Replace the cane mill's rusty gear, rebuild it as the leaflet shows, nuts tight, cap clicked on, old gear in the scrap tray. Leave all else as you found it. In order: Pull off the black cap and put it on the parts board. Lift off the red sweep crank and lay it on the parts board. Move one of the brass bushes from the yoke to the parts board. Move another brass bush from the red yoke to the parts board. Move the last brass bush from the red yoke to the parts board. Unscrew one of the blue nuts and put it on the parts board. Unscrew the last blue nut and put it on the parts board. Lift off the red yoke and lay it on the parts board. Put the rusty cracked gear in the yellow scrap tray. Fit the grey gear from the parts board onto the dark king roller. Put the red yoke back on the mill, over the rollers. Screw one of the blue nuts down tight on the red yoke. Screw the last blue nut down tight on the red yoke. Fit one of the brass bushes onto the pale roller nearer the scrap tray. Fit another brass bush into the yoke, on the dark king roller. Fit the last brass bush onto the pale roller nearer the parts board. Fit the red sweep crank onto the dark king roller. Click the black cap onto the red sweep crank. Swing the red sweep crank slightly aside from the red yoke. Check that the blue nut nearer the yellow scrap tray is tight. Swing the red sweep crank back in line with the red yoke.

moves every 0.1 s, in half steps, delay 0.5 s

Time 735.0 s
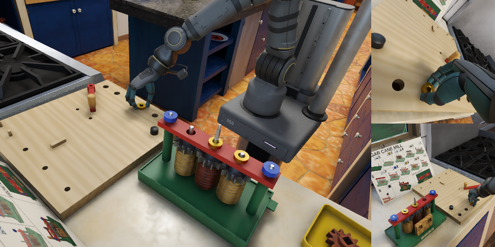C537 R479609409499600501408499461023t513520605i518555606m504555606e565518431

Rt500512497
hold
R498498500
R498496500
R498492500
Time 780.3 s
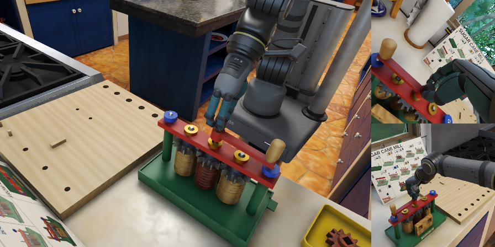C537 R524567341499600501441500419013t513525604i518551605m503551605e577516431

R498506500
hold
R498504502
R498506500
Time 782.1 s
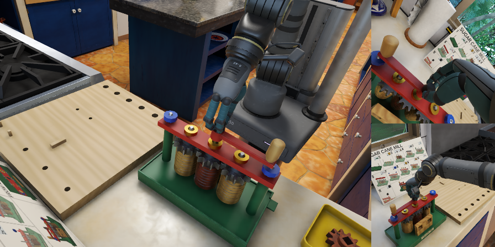C537 R524569341499600501441500419013t512525604i517551605m503551605e576516431

hold
R500506500
hold
hold
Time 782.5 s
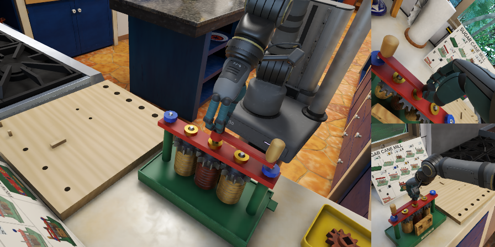C537 R524569341499600501441500419013t512525604i517551605m503551605e576516431

R498506502
R498508502
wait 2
Rt502523492i500486495
R498508500t503523491
hold
R498510500i499485494m501491496
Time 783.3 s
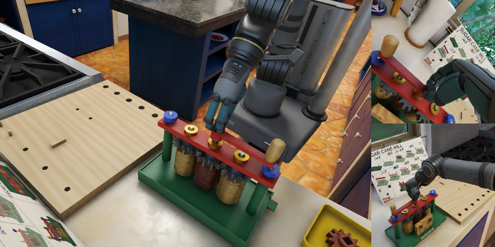C537 R524569341498600500441499419013t512525604i517551605m503551605e577516431

hold
hold
R498510500
R498512500
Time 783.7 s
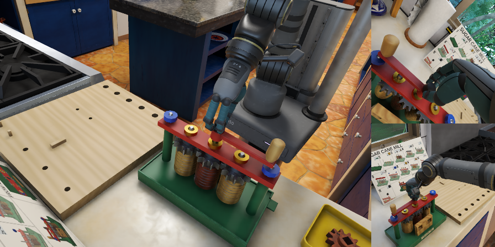C537 R524569341498600500441499419013t512526604i518550605m503551605e577516431

hold
hold
R500512500
hold
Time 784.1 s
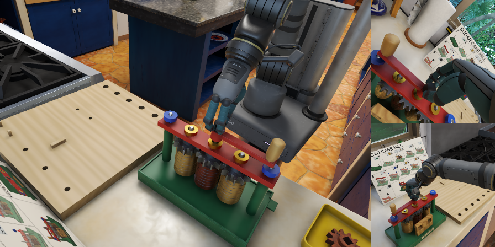C537 R524569341498600500441499419012t512526604i519550605m503551605e576516431

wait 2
Rt503521492i497487494m501492497
R498508500t503518494i498488495m501493498
R498506500t503516495i498490496m501494498
R498504500t503514496i499491497m501495498
Rt502513496i499492497
R500502500i499492498m501495499
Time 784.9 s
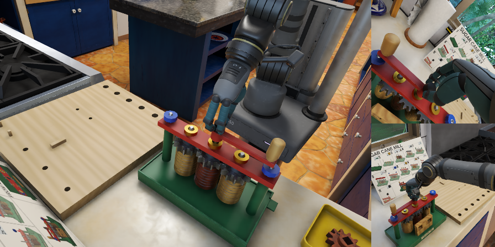C537 R524569341498600500441499419012t512526604i519550605m503551604e577516431

R500500500t502512497i499493498
R500498500
Rt502511497m500495498
hold
hold
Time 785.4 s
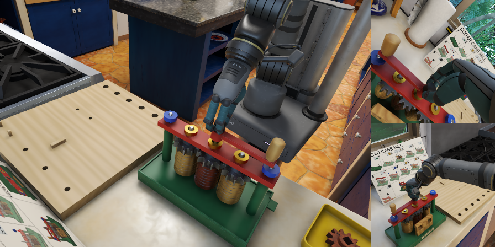C537 R524569341498600501441499419014t512525604i518551605m503551605e576516431

hold
hold
Rt502511497
R498500502i500493498
R498502502
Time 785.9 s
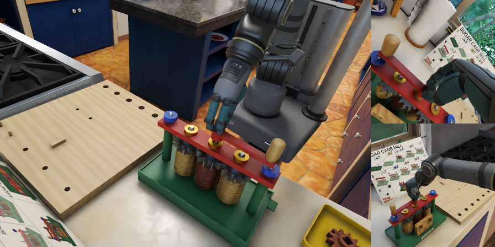C537 R524569341499600501441500419014t513525604i517551605m503551605e577516431

hold
hold
R498500502
hold
R498498500
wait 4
R498496500
hold
hold
R500498502
hold
hold
hold
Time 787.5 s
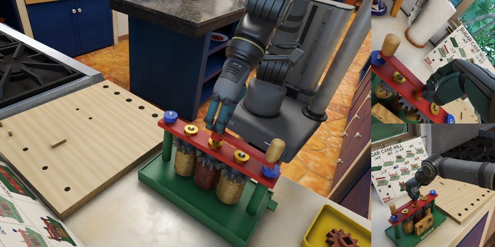C537 R524569341499600501441500419014t513525604i518551606m503551605e577516431

Rt501508498i499494498m501497499
Rt500503500i500498500m500499500
Rt500499500i500501500m500501500
Rt500499500i500501500m500501500
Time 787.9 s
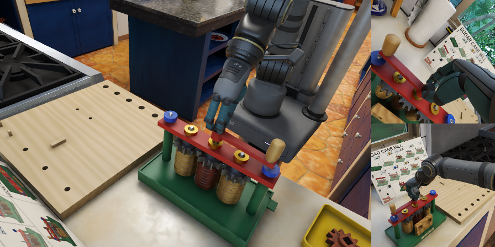C537 R524569341499600501441500419014t513525604i518551606m503551605e577516431

Rt500498500i500502500m500502500
Rt500498500i500502500m500502500
Rt500495500i500507500m500507500
Rt500490500i500512500m500512500
Ri500512500m500511500
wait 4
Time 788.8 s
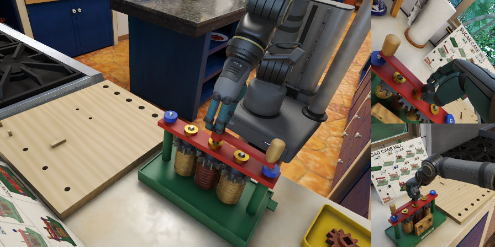C537 R524569341499600501441500419022t513521605i518555606m503555606e577516431

hold
Ri500499500
hold
hold
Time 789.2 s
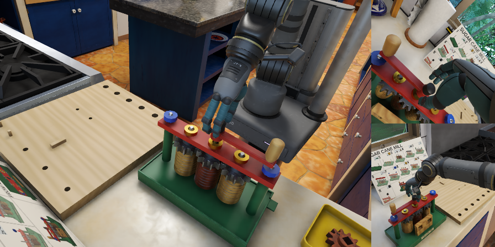C537 R524569341499600501441500419042t513512605i518567606m503566606e577516431

R498484500t500495500i500505500m500505500
R498466502t500490500i500510500m500511500
R499438506t500485500i500515500m500516500
R498418514t500483499i500517499m500517500
R497410536t500486498i500513498m500513499
R496418558m500508499
R495432578
R496446584
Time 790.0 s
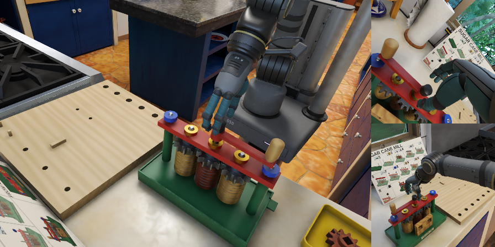C537 R524565341499600501441500419055t513506605i518573606m503573606e577516431

R496460572
R498472552
R498484530
hold
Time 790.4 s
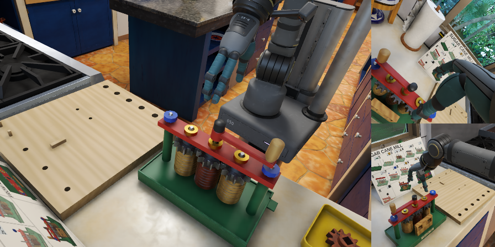C537 R524550348499600500441500419081t513490603i518589604m503589605e578515435

hold
hold
hold
hold
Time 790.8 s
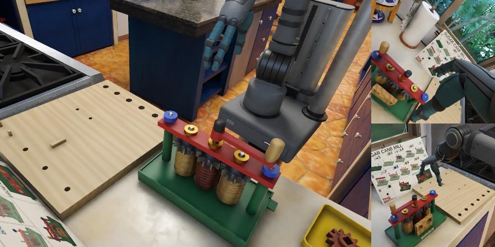C537 R524543360499600500441499419081t513489603i518589604m503590605e582515443

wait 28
R501500496500498500500t500511501i500495501m500494500
R503502490500496500500t500517501i500489501m500488500
R509504481500490500500t500516501i500488501m500488500
R514506474500484500500t500514500i500488500m500488500
R522508461500478500500t500506500i500489500m500488500
R527508451500472500500t500505500i500490500m500489500
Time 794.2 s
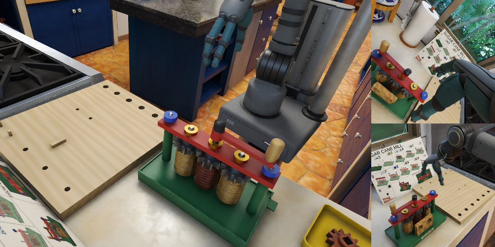C537 R524543361499600501441500419081t513489603i518589604m503590605e582515444

R531510442500468500500t500504500i500496500m500495500
R531510440500466500500t500501500m501500500
R533512438498464500500t500505500i500497500m500499500
R535512438498464498500t500501500i500498500m500498500
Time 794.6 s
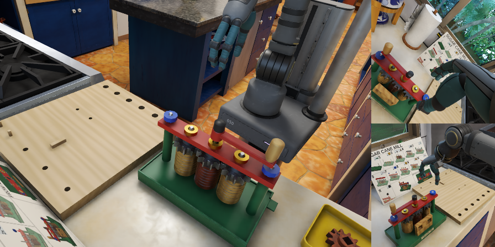C537 R525544358499600501445500416057t513507604i518576606m503577605e582515443

R535510438498464498500t500503500i500498500m500498500
R535508438500464500500t500499500
R533510438500464500500
R533516440500466500500
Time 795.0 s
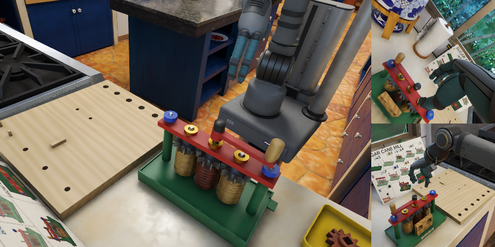C537 R531545349498600501461500408043t513512604i518568606m503568605e579515438

R528530445498470500500
R525542453498476500500
R517552468
R511558481500494500500
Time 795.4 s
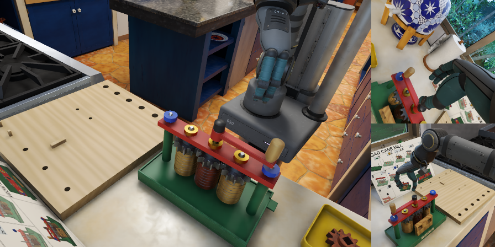C537 R537547338499600500482500402039t513514604i518566606m504566605e576516430

R505554493
R500546498
R498532502
R498520502
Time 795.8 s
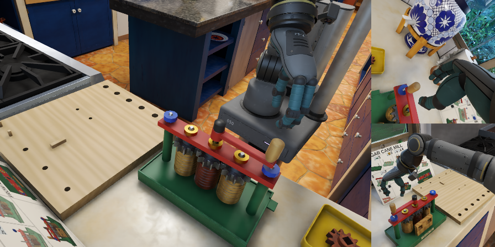C537 R543552328498600500501500400040t513513604i518566606m504566605e574518423

R498510502
hold
hold
hold
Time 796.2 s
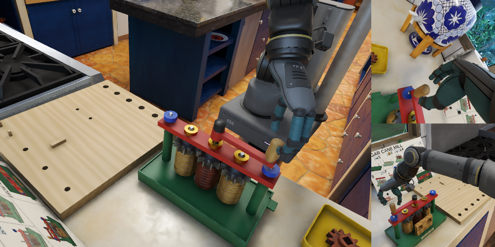C537 R544561326498600500504500400040t513513604i518566606m504566605e573518422

R500498500t500503500i500497500m500497500
R502496500t500505500i500494500m500495500
R502496498m500495500
Rt500504500i500494500m500495500
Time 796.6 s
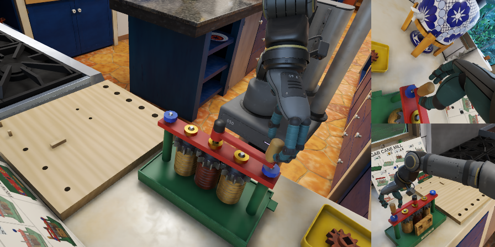C537 R544564326498600500504500400040t513513604i518566606m504566605e574518422

Rt500503500i500494500m500495500
Rt500503500i500494500m500495500
Rt500504500i500494500m500495500
Rt500504500i500494500m500495500
Rt500504500i500494500m500495500
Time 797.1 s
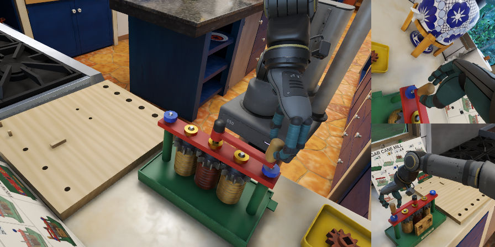C537 R545564326498600500504500400031t513517604i518560606m504561605e574518422

Rt500504500i500497500m500495500
Rt500499500i500499499m500495500
Rt500501500i500497499m500499500
Rt500506499i499493498m500499499
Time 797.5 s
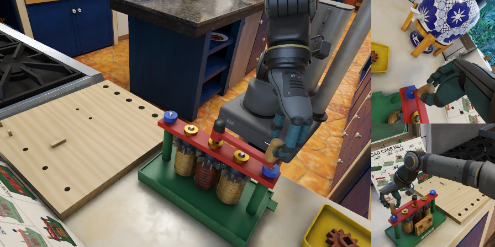C537 R545564325498600500504500400021t513521604i518553606m504555605e574518422

Rt500508498
Rt500507499i499495499
hold
hold
R496500499500502500500i500494498
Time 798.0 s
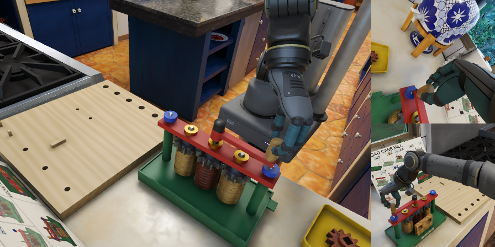C537 R545564325498600500504500400017t513521605i518550606m504551605e574518422

R494500497500506500500
R491500495500510500500t500506498
R491500493500514498500
R489500490500514498500
R489500490500514500500
R489500490500514500500
R489500492500514500500
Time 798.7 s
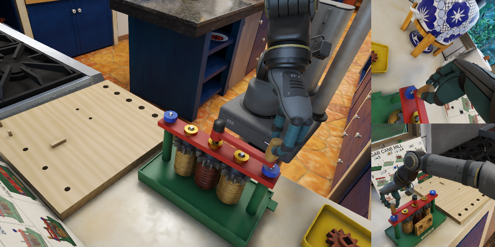C537 R545564325498600500503500400016t513522605i518550606m504551605e574518422

R487498492500514500500
R487498492500514502500
R487498492500514502500
R487500492500514500500
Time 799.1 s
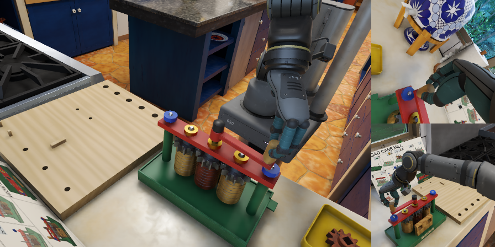C537 R543564324499600500495500400016t513522604i518550606m504551605e573518420

R489500492500514500500
R489500492500514500500
R487500494498514500500
R485500494498514500500
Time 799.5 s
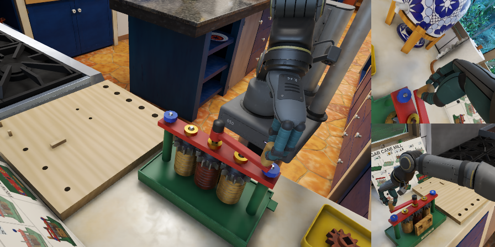C537 R542564322499600500486500401016t513522604i518550606m504551605e573519419

R487500494500514500500
R487500494500514500500t501507499
R487502494500514500500m500498499
R485500494500514500500t501508498i499494498
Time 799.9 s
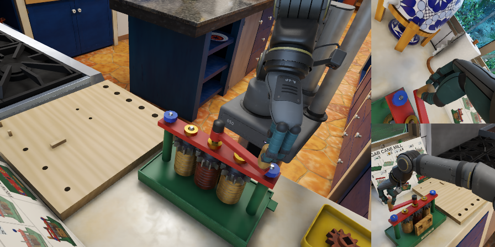C537 R540564320498600501477500403016t513522604i518550606m504551605e574519418

R485500494500514500500
R487500494500514500500
R486502496500514500500
R486502496500514500500
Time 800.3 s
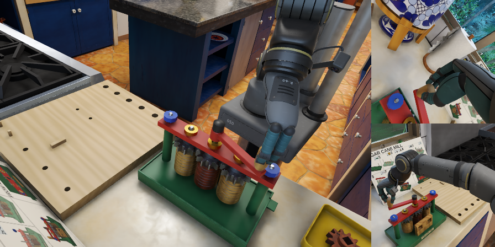C537 R538564319499600500469500405016t513522604i518550606m504551605e574520416

R488502496500512500500
hold
hold
R496500501
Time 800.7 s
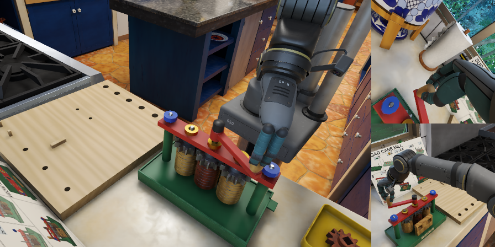C537 R536563318499600500461500408016t513522604i518550606m503551605e574521415

hold
hold
Rt500504499i500497499m500499500
Rt499500500i500499500m500499500
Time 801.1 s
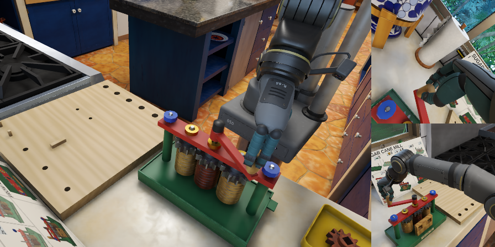C537 R534564317499600500454500411016t513522604i518550606m503551605e574521413

Rt500499500i500501500m500501500
Rt500498500i500502500m500502500
Rt500498500i500502500m500503500
Rt500497500i500503500m500504500
Rt500493500i500512499m500510500
Rt500489500i500515499m500514500
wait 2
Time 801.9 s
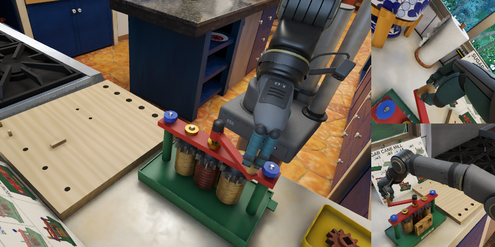C537 R534564317499600501454500411020t513520604i518552606m503552605e574521413

Rt500499500i500502500
Rt500502500
hold
hold
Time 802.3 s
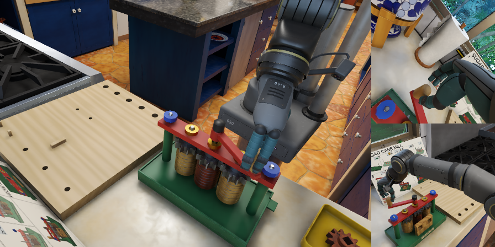C537 R534564317499600500454500411039t512512604i518564605m503564605e574521413

hold
R500496500
R500492500
R500488500
R500486502
R498482502
R498476502500496500500
R498472502500488500500
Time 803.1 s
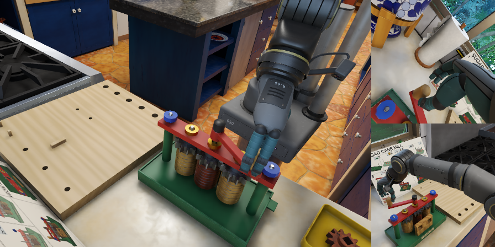C537 R534564317499600500454500411044t513511604i518568605m503568605e574521413

R503472505500476500500
R509472509500466500500
R518480513500458500500
R522486517500456500500
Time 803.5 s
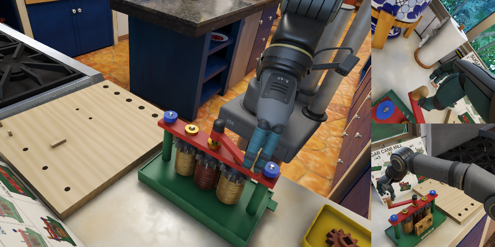C537 R534561317499600500454500411044t513511604i518568605m503568605e574521413

R525494520500456500500
R525498522500456498500
R527500520500456498500
R528500518500456498500
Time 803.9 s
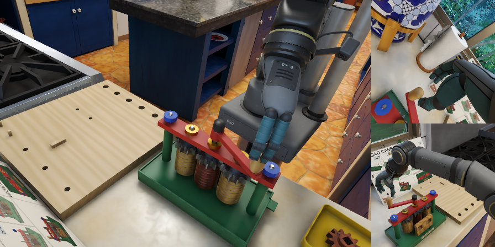C537 R535557318498600500465500406044t513511604i518568605m503568605e572521414

R526506518500456500500
R524514518500456500500
R520520515500456498500
R514526512500456498500
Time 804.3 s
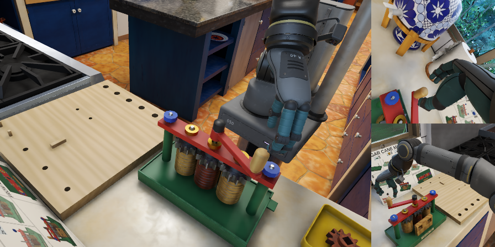C537 R539555321498600500491500400044t513511604i518568605m503568605e571520417

R507532507500456498500
R503534505500458500500
R500534502500466500500
R500534502500476500500
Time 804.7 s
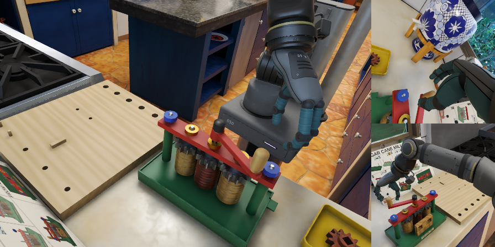C537 R544556324498600499519500402044t513511604i518568605m503568605e571520418

R500536502
R500534502
R500532502
R498528502
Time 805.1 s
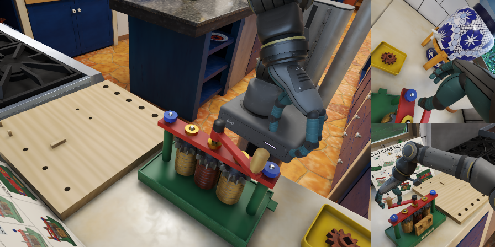C537 R546561326499600499544500410044t513511604i518568605m503568605e568521416

R498526500
R498522500
R498518500
R498514500
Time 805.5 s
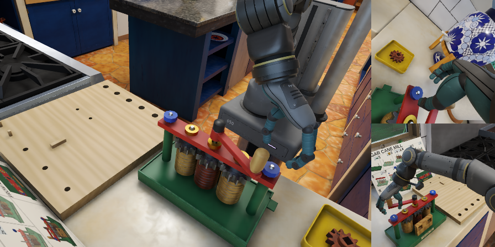C537 R546568326499600499553500415044t513511604i518568605m503568605e566522415

R500510502
hold
R500502500
R498500500
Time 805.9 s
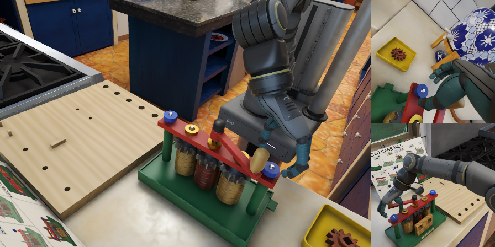C537 R546572326499600499553500415044t513511604i518568605m503568605e566522415

hold
hold
R498502502
R500504502
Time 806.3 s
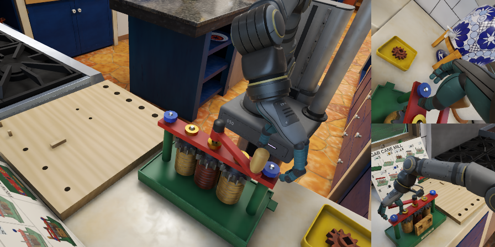C537 R546575326499600499553500415044t513511604i518568605m503568605e566522415

R500506500
R500508500
R498512500
R498512502
R498510502
R498508500
